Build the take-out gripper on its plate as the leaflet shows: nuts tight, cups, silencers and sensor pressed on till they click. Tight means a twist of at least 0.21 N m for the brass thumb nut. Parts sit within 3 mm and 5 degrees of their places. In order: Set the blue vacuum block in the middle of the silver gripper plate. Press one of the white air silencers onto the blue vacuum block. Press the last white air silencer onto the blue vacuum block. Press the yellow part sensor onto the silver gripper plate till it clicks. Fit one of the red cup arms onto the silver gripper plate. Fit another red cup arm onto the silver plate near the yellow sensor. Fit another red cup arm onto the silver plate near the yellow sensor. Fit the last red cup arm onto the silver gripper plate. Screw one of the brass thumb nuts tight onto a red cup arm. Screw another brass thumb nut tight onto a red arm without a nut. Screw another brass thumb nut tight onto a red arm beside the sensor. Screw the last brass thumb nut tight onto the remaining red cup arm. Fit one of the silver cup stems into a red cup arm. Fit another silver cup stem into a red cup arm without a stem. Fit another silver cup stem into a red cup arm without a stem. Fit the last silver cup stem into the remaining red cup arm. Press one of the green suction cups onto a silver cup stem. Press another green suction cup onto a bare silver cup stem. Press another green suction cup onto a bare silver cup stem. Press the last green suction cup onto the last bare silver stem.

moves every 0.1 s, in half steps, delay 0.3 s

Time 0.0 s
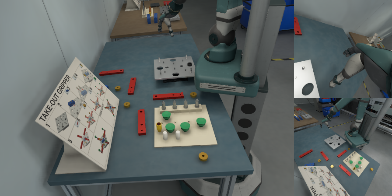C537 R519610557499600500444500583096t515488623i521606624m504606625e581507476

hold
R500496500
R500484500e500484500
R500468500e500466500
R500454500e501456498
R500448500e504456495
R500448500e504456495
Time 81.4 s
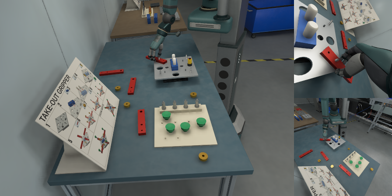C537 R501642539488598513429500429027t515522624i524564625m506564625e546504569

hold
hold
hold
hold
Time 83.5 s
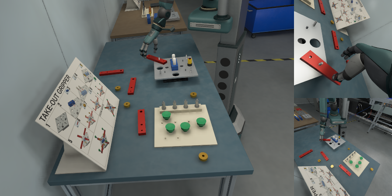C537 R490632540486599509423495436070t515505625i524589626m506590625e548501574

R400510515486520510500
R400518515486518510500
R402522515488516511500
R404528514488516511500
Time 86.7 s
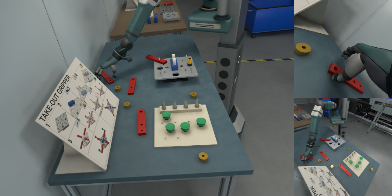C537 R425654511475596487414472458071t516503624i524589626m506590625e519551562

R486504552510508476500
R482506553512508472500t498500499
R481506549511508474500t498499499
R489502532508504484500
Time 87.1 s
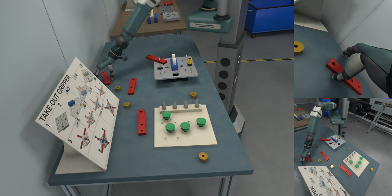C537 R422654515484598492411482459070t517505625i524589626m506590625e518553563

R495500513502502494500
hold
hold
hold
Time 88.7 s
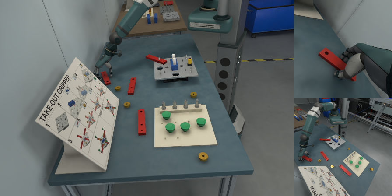C537 R422656524501600497406500465045t515517624i524576626m506577625e516556567

Rt500504500i500494500m500495500
Rt500504500i500494500m500495500
Rt500504500i500499500m500495500
Rt500499500m500495500
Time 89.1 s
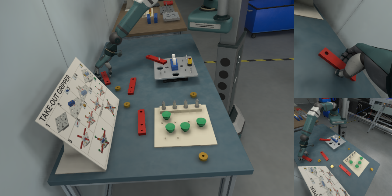C537 R422656524501600497406500465034t515521624i524570626m506570625e516556567

Rt500504499i500496499m500499499
Rt501511498i499492498m500496498
Rt501519496i499490498m500494497
Rt501519495m500493497
Ri499490497m500492497
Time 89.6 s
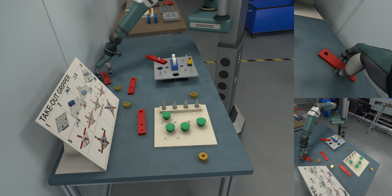C537 R422656524501600497406500465029t515522624i524566625m506567625e516556567

Ri498489497m500491497
R500494500
R501468503
R507440511
R524438540500504500500
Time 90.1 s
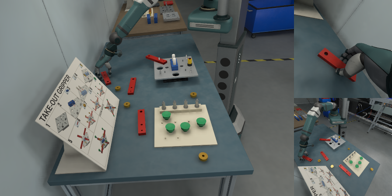C537 R422656524501600497406500466027t515524624i524566625m506566625e516556567

R546456569500508500500
R557474587501510498500
R559482592501510498500
R559486594503510499500
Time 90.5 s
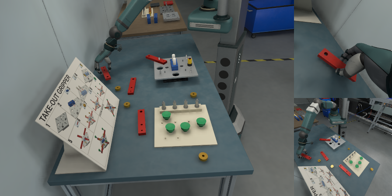C537 R424647527500600497406499466027t515524624i524565626m507566625e517545569

R559488594503510499500
R561488595501512498500t502519495i499490497
R561488595501514498500
R559486594501514498500
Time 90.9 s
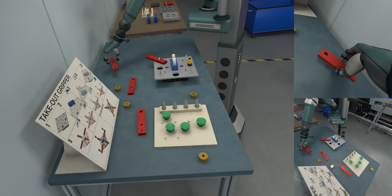C537 R436643546500600498404499473027t515524624i524565626m507566625e522528577

R559486594501514498500
R558488596501516498500
R558488596501516498500
R558488596501516498500
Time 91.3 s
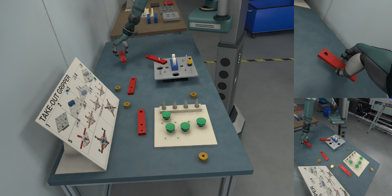C537 R448640565500600498402499483027t515524624i524565626m507566625e527517585

R558488596503518499500
R558488598501520498500
R555486599501522498500
R550486602502522501500t503519495m499492497
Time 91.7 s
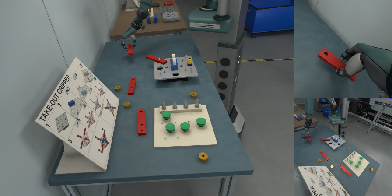C537 R460638584500600498400500494027t515524624i524565626m507566625e532509594

R547486605502522501500
R542486607501524498500
R537486608501526498500
R532486610501526498500
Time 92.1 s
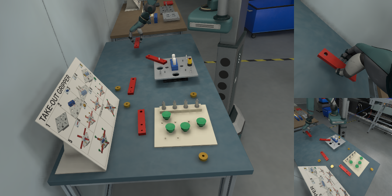C537 R472635603500600498400500509027t515524624i524565626m506566625e538503603

R534488611501526498500
R539488608503526499500
R546486607502526501500
R553486605502526501500
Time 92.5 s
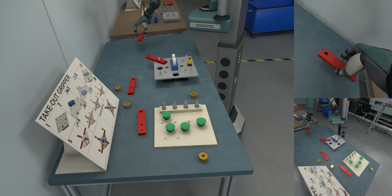C537 R479633624500600499404500527027t515524624i524565626m506566625e544500612

R558488602501526498500
R562488597501528498500
R567488595500528500500
R573488590503528499500
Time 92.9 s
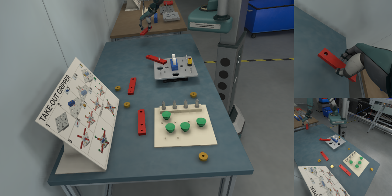C537 R488630645500600499410500544027t515524624i524565626m506566625e550498620

R578488588503526499500
R583488585501528498500
R585486580501528498500
R586486571501526498500
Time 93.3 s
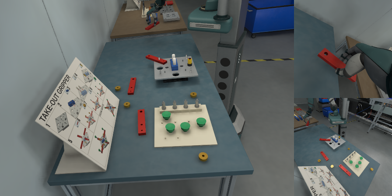C537 R501628664500600499421500561027t516524624i524565626m506566625e557496626

R581488561503524499500
R552492539
R523496518501506498500
hold
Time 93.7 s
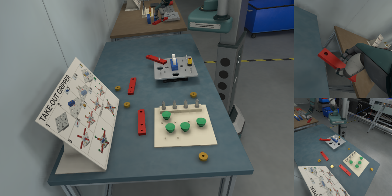C537 R518625679500600499434501575027t516524624i524565626m506566625e566494631

hold
hold
hold
B500500501
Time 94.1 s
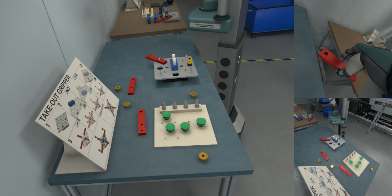C537 R524624684501600499439501579027t516524624i524565626m506566625e569493632

B499500505
B497500511
B495500517
R500498500 B494500522
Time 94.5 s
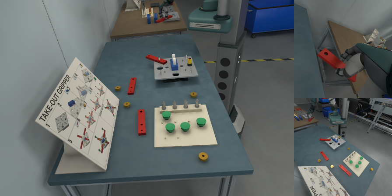C537 R524624684501600499439501579027t516524624i524565626m506566625e569493632

B493500528
R498500499 B491500534
B489500539
B488500544
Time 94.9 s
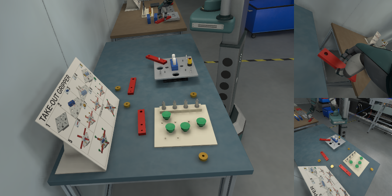C537 R521624678501600500435501576027t516524624i524565626m506566625e569493629

B487499550
B486499555
B485499558
R501498498 B483499561
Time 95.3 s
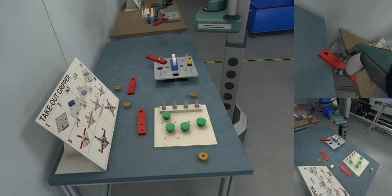C537 R515625666501600500426501568027t516524624i524565626m506566625e568493623

B482499566
B481499571
B480499574
B479498577
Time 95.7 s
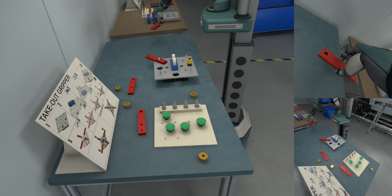C537 R510625646501600500416501554027t516524624i524565626m506566625e569493613

B479498580
R501498498 B478498582
B478498583
B477498586
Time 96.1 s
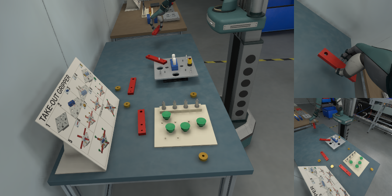C537 R508625619501600500406501534027t516524624i524565626m506566625e573493601

B477498587
R500498500500500500500 B476498588
R500498500 B476498589
B476498590
